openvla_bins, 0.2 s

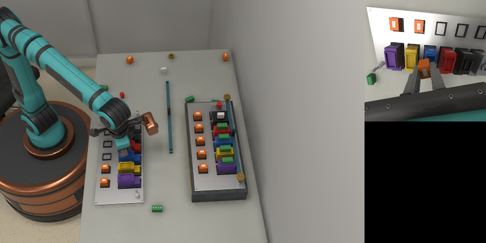R -220 106 1439, 0 59 81, -36 -75 55, 21. Camera 1338, 0 -59 -81

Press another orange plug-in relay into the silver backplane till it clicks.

101 126 144 128 144 149 0
